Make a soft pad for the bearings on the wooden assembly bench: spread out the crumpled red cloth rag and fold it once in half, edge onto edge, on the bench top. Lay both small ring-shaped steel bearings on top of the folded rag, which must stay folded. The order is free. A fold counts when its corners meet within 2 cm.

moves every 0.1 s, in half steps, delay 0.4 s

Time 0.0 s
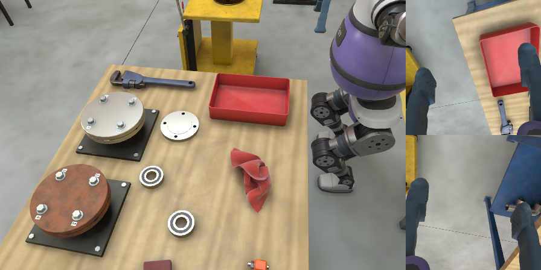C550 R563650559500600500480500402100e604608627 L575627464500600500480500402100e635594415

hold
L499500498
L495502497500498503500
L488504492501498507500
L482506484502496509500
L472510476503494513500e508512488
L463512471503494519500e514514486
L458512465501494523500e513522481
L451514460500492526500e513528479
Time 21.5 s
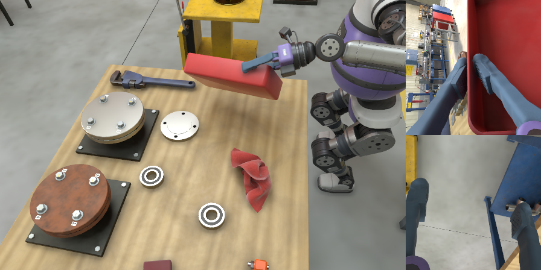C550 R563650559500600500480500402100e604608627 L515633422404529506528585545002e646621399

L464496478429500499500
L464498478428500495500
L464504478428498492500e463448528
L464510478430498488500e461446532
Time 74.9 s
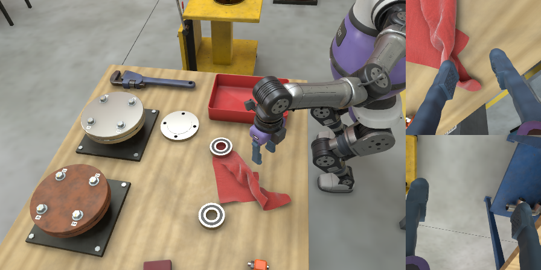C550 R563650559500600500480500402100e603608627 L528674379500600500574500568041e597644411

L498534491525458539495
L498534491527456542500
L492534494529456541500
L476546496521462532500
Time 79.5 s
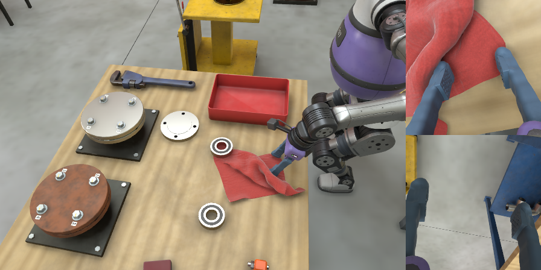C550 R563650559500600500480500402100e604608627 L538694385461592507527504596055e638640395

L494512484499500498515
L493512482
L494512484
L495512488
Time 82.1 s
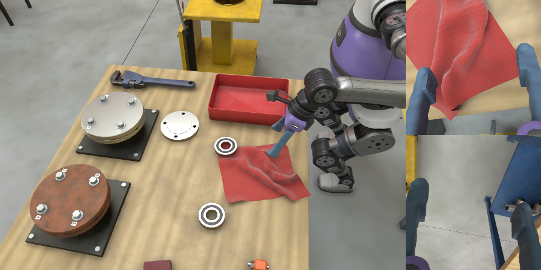C550 R563650559500600500480500402100e604608627 L532675392459591497521513597097e629644396

L432502528508458509500
L454504520505472506500
L478502508501486504500
hold
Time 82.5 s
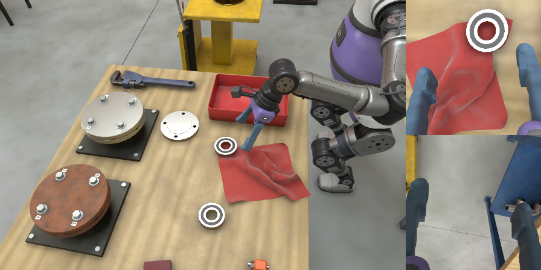C550 R563650559500600500480500402100e604608627 L510675399456589489483504599097e607653405

L500500500
hold
L500504500
L500516497
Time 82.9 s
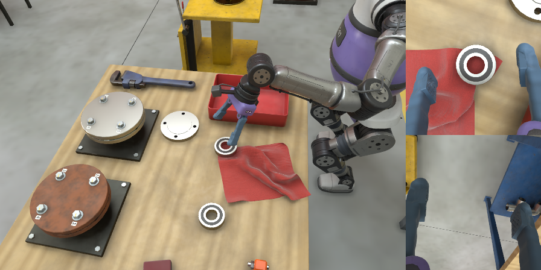C550 R563650559500600500480500402100e604608627 L501675403456588484466500594097e601655409

L502532496
L503550497
L503560497
L502556496
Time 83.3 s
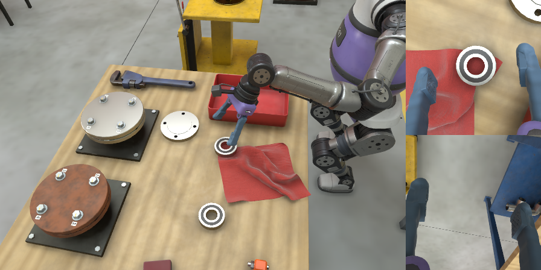C550 R563650559500600500480500402100e604608627 L501676403455588483466500594097e602655408

L500546497
L499536498
L497526500
L497514500
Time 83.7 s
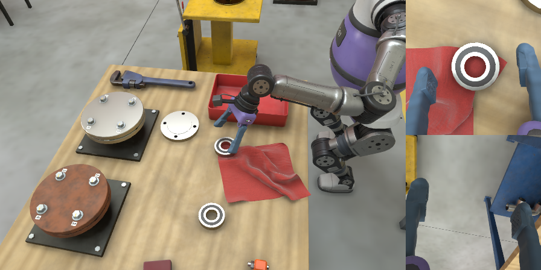C550 R563650559500600500480500402100e604608627 L502686402455588483466501594097e604657407

L500504500
hold
L500500500500500500460
L500500500500500500460
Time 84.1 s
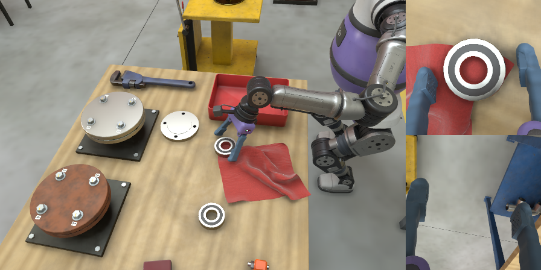C550 R563650559500600500480500402100e604608627 L502694402455588483466500594097e605659406

L500500500500500500460
hold
L500500500500500500475
hold
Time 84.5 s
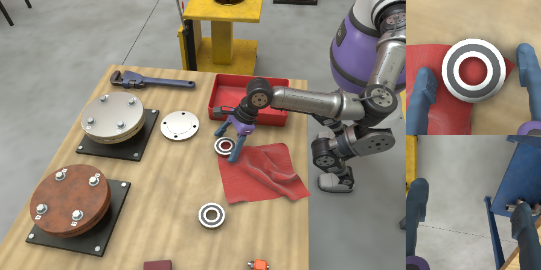C550 R563650559500600500480500402100e604608627 L502694402455588483466500594097e605659406

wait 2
L504484499
L513464500
L523442499501498502500
L537430498501494502500
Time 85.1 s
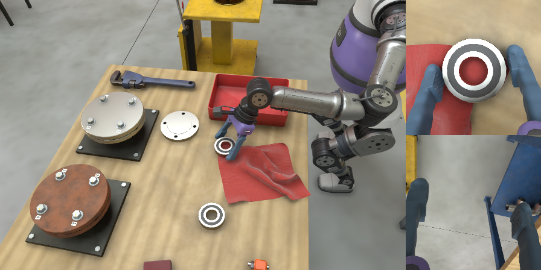C550 R563650559500600500480500402100e604608627 L502694402455588483466500594077e605659406

L558442498500488500500
L577462496500484500500
L590480493500478500500
L597494492502476499500
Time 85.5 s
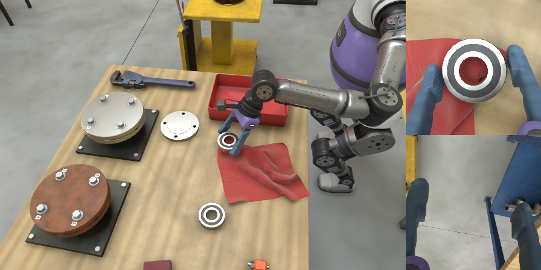C550 R562650559500600500480500402100e603608627 L505686402455588483465500594077e607657405

L594506495502476499500
L586516494502478499500
L561534496500486497500
L537548498
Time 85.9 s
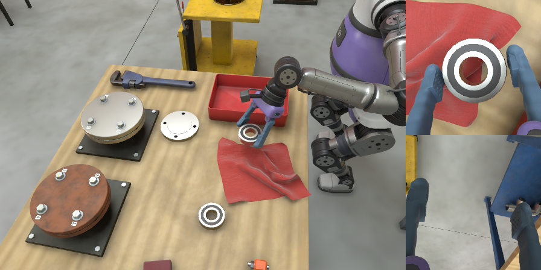C550 R563650559500600500480500402100e603608627 L523679401457587477452500588077e621649399

L520552499500498500500
L513544500
L507532499
L503522500500500500513
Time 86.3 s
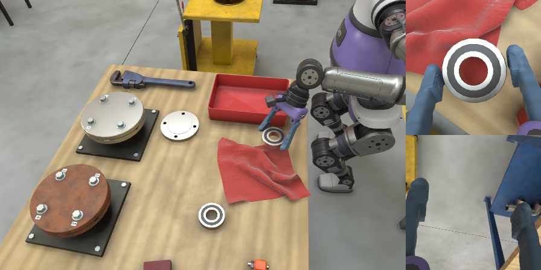C550 R563650559500600500480500402100e603608627 L539684400461588472441500581077e637638396

L500512500
hold
L501500502
L501498502
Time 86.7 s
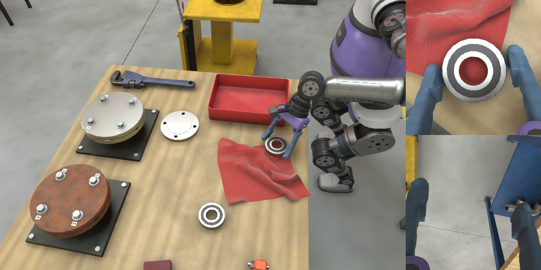C550 R563650559500600500480500402100e603608627 L541694399461588471441500581077e640636396

L501480502
L502460499500500500496
L499438496
L491424486498502501479e494510499
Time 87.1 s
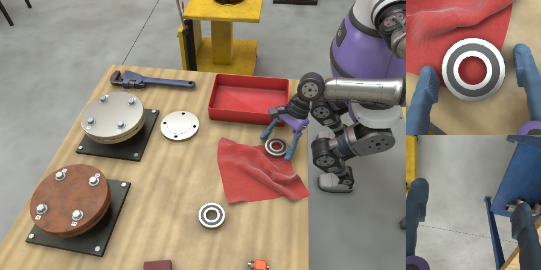C550 R563650559500600500480500402100e604608627 L541694399461588471441500581090e640636396

L473428465496502501500
L454440445493502501476
L443460431491502502500
L436476423493502504471
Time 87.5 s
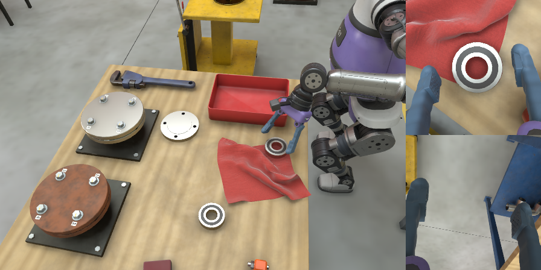C550 R563650559500600500480500402100e604608627 L541684399461587471441500581081e640636396

L434488420493502504500
L432498421493500504476
L433504426
L440504430495498504488
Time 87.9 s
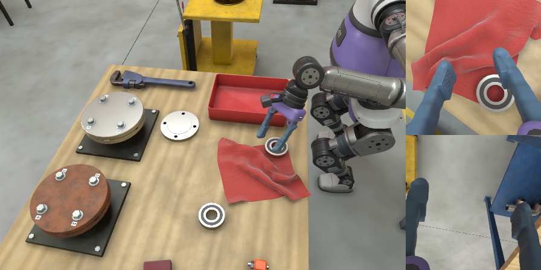C550 R563650559500600500480500402100e604608627 L530672386459586468442503582043e632642396

L454502447494500505500
L468500464494500502500
L483500480
hold
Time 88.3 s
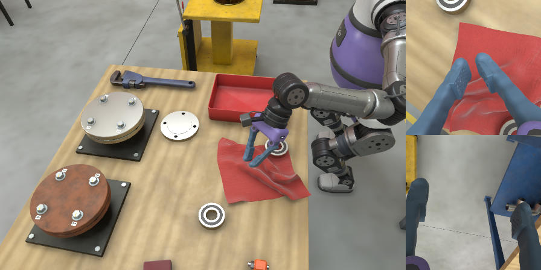C550 R562650559500600500480500402100e604608627 L515672367458584466442504582000e611653403

hold
hold
L490514490492496515500
L480530483482494528500
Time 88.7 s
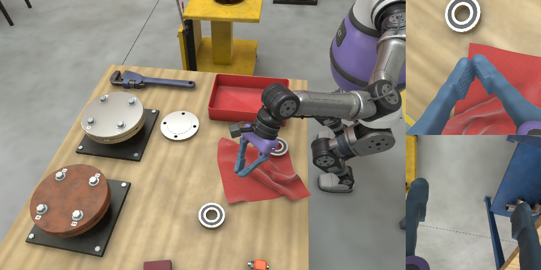C550 R562650559500600500480500402100e604608627 L510672363457583464443505582000e606653406

L472548476476492540500
L468558474476492546500
L477568485481496534500
L488570495490498519500
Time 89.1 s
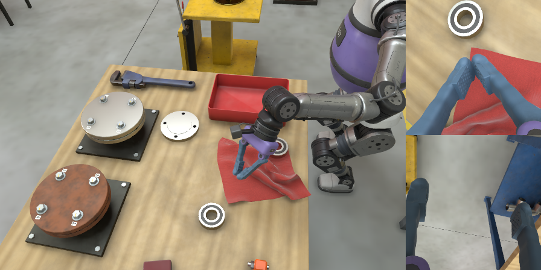C550 R563650559500600500480500402100e603608627 L509674361452578459440505580000e608654404

L495556497
L496540498
L483520504497504497500
L465508511495510494500e469514516
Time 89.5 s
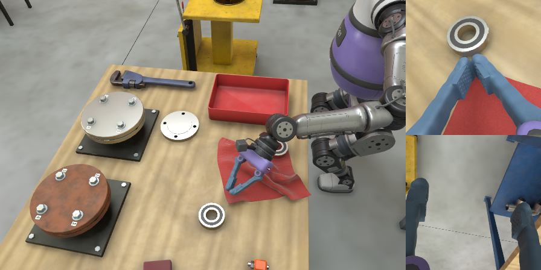C550 R563650559500600500480500402100e604608627 L503688357436555446436501577000e617655400

L452508514492512494500e458518522
L445508515491514492500e449526529
L442508514492514491500
L441508513494512492500
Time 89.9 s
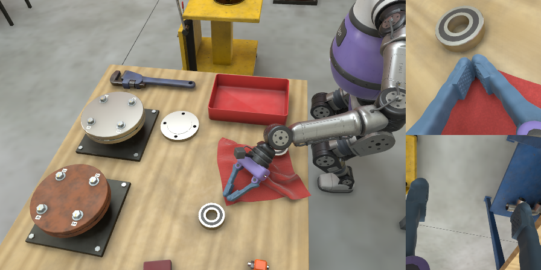C550 R563650559500600500480500402100e604608627 L501694357435553446437502578000e616658401

L441508513492512494500
L443502513492512494500
L461470512493508495500
L482434510497504497500
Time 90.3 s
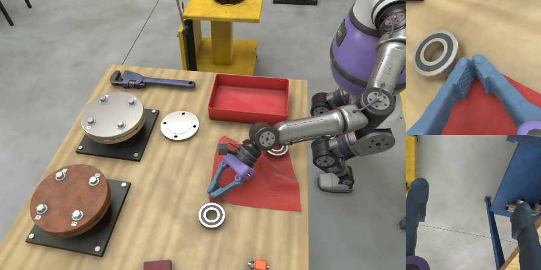C550 R563650559500600500480500402100e604608627 L488694360432554450446510584000e602663409

L520416515507502489500
L551420528513502479500
L568428532518500472500
L573436535520500468500
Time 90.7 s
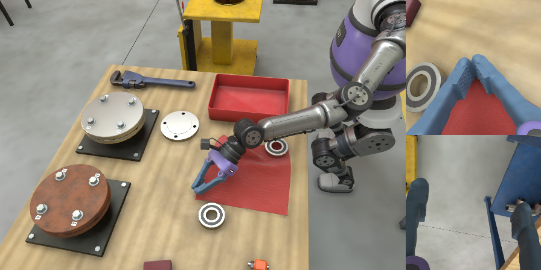C550 R562650559500600500480500402100e604608627 L479689362431554452452516586000e594663415

L573440535520502468500
L569444533519502469500
L553456526514500476500
L535472518510500484500
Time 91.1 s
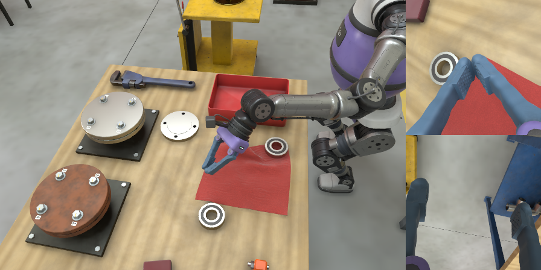C550 R563650559500600500480500402100e604608627 L491672368441569458455514588000e598656411

L518488509505500491500
hold
L500500500502500499500
L500500500
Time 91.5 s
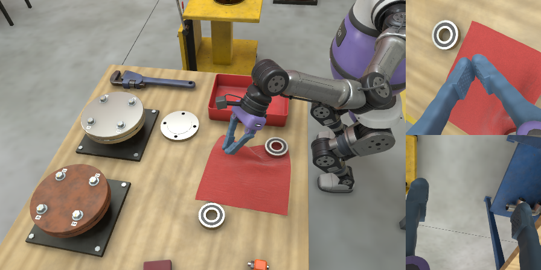C550 R563650559500600500480500402100e603608627 L504661375455583467458513590000e599650409

L501502504
L500512518502502496500
L497526537505504493500
L494542559507508489500
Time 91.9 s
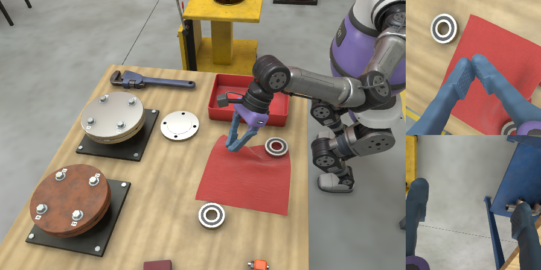C550 R563650559500600500480500402100e603608627 L505660375457585469458512590000e599649410

L497554578508510488500
L496560589510510487500
L494560590511510485500
L494562590513512484500
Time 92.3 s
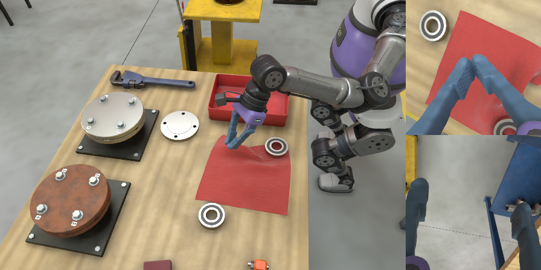C550 R563650559500600500480500402100e604608627 L505664381460587472461511591000e599650410

L498564585511512485500
L499568558507508489500
L500570528503504495500
L499560511
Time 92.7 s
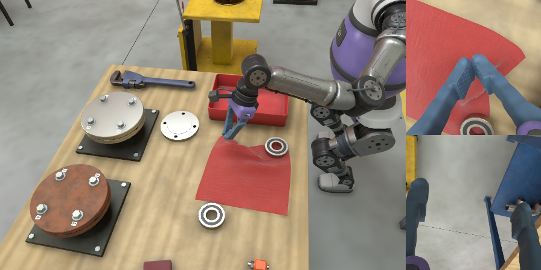C550 R563650559500600500480500402100e603608627 L504678400467593482469508595000e597654411

L497542503503498500500
L486520509506488501500
L474510516507478502500
L463510521508472504500
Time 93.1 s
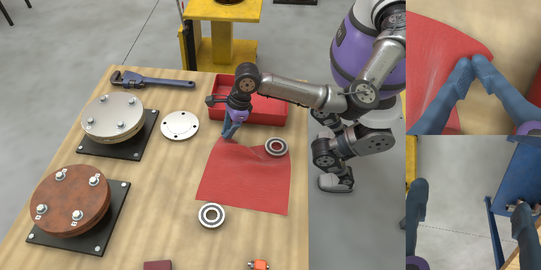C550 R563650559500600500480500402100e603608627 L504693411473595487475506597000e596659413

L458508522511468504500
L458502519511470504500
L463492515508474504510
L475460508504484505506
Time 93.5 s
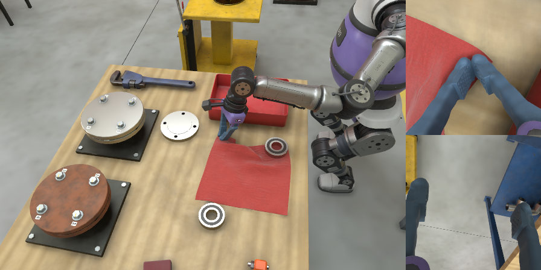C550 R563650559500600500480500402100e604608627 L500696414473595488464501593000e594661415

L494428499501494504521
L531422484497498505500
L561434470492500506540
L575448462492500506500
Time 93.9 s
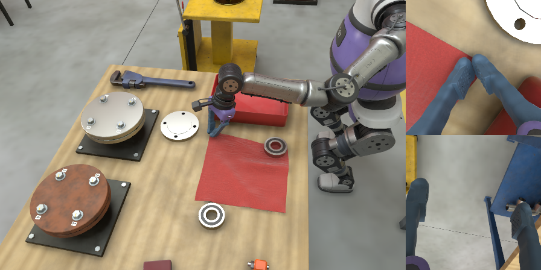C550 R562650559500600500480500402100e604608627 L492694417473596489445494584007e586660423

L580454462492500506526
L588466466492498506500
L595482468492496506520
L596498472491496505500
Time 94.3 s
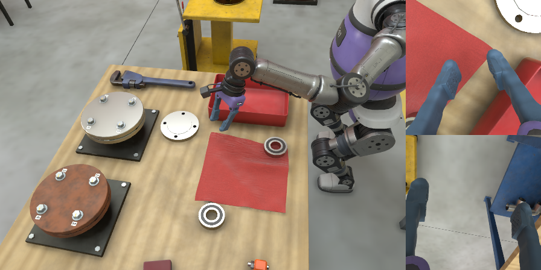C550 R563650559500600500480500402100e604608627 L500678413469594486445494583041e590656418

L599508478493496504517
L595510483494494502500
L587510485494494502507
L565510488496496501500
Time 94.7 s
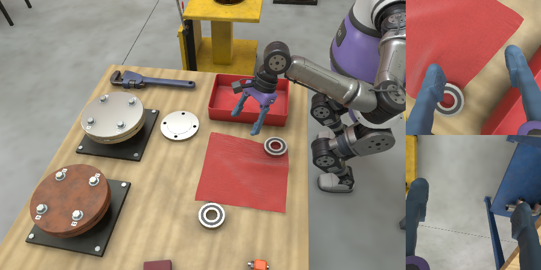C550 R563650559500600500480500402100e603608627 L522673405463590478443497582076e616651401

L545508491497498500500
L522504495
L507502499500500500500
hold
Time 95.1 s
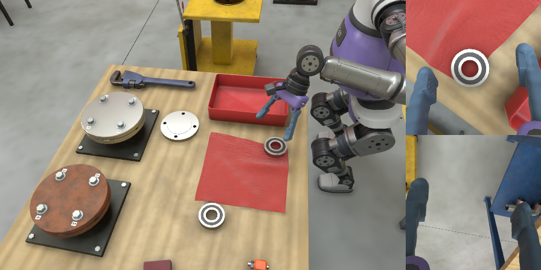C550 R563650559500600500480500402100e603608627 L539674402462588472440499580096e634641396

hold
L496516498
L492534496
L488552495
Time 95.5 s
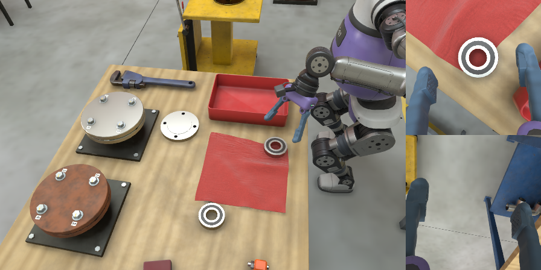C550 R563650559500600500480500402100e603608627 L543675401462588471439500580096e641636395

L486558493
L491554495
L495544497
L496536498
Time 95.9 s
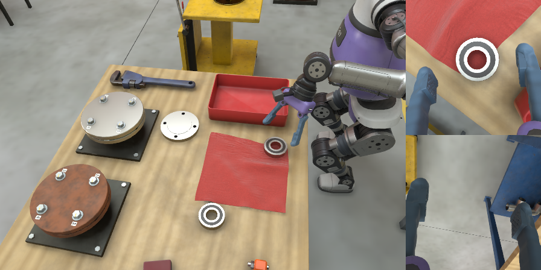C550 R563650559500600500480500402100e604608627 L542682401462588471440500580096e640636395

L499528498
L500514500
L500504500
hold
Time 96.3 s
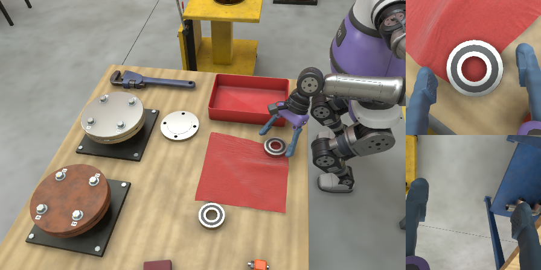C550 R563650559500600500480500402100e604608627 L540692400462588471440500580096e639637396

L500500500500500500460
L500500500500500500460
L500500500500500500460
L500500500500500500465
hold
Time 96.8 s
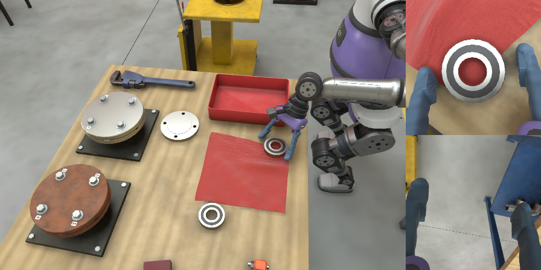C550 R563650559500600500480500402100e604608627 L540694400462588471440500580096e638637396

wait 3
L497480500
L493458501
L480440501
L467432504
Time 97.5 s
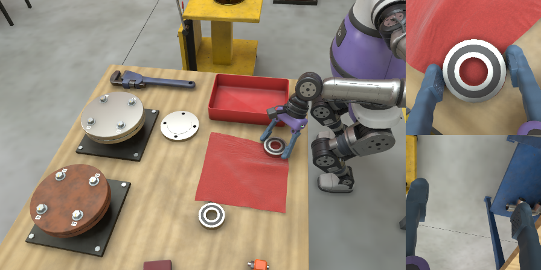C550 R563650559500600500480500402100e603608627 L540694400462588471439500580076e638637396

L448446509
L433464514
L439478511
L458486509
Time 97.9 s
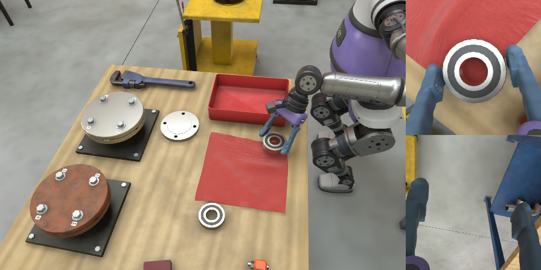C550 R563650559500600500480500402100e603608627 L537685400462588471440500580076e634640396

L480490504
hold
hold
hold
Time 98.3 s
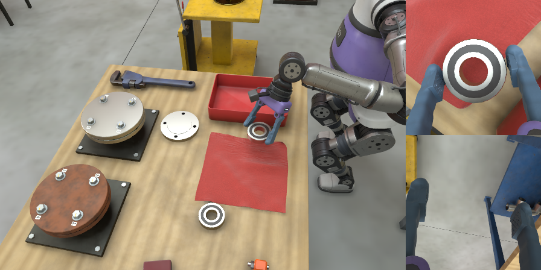C550 R562650559500600500480500402100e603608627 L525678402462588471439500580076e622649398

L479502507500508500500
L456504513500518500500e465512514
L430510519500526500500
L413514523500532500500
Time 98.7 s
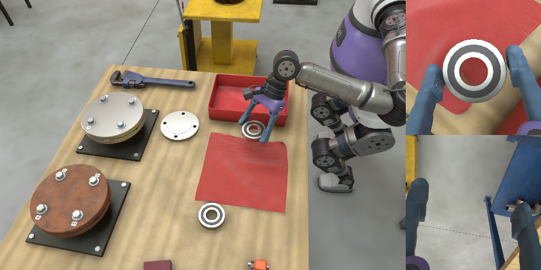C550 R563650559500600500480500402100e604608627 L523677402462588471440500580076e619651399

L417528525498532501500
L431538521500524503500
L456546513500512503500
L477550506
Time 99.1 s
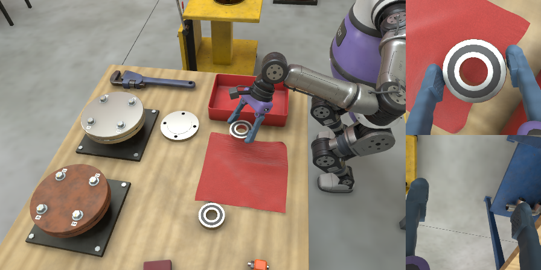C550 R563650559500600500480500402100e603608627 L511679405458588478452500588076e611654403

L491542502
L497526500500500500514
L502510499
L503502500
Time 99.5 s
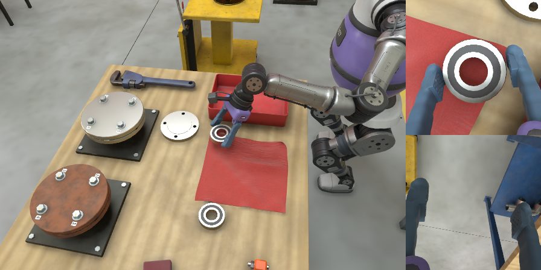C550 R562650559500600500480500402100e603608627 L498689409455588484466500594076e600659410

hold
L500498500
L501482502
L506462501500500500490
